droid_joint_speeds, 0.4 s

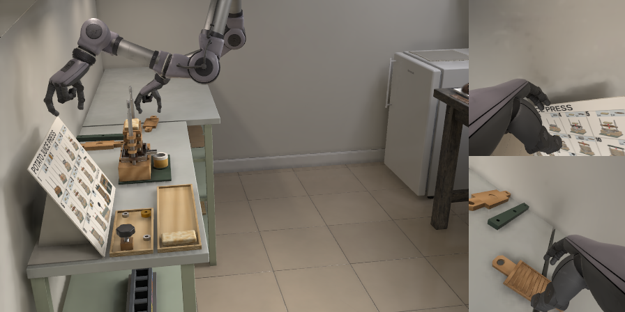R joints -7 16 76 21 -33 -7, 408 -396 69, 0 0 -100, 100 0 0, 67, tips 15 6 124, 24 88 126, 5 88 126, -11 40 66, -27 38 59. L joints 9 17 103 -6 -84 39, 505 424 328, -1 0 -100, -79 -62 0, 59, tips 15 -10 124, 24 -84 125, 5 -84 126, -11 -40 66, -27 -37 59. Torso joints 710. Base. Camera 41 1871 757, 0 -93 -37, -100 1 -2

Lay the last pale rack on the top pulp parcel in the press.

[0.22, -0.06, -0.55, 0.25, 0.29, -0.39, 0.31, 0.000, 0.000, 0.000, 0.000, 0.000, 0.000, 0.000, 0.000, 0.000, 0.000, 0.000, 0.000, 0.000, 0.000, 0.000, 0.00, 0.00, 0.00, 0.00, 0.00, 0.00, 0.38, 0.000, 0.000, 0.000, 0.000, 0.000, 0.000, 0.000, 0.000, 0.000, 0.000, 0.000, 0.000, 0.000, 0.000, 0.000, 0.000, 0.001, 0.000, 0.001]
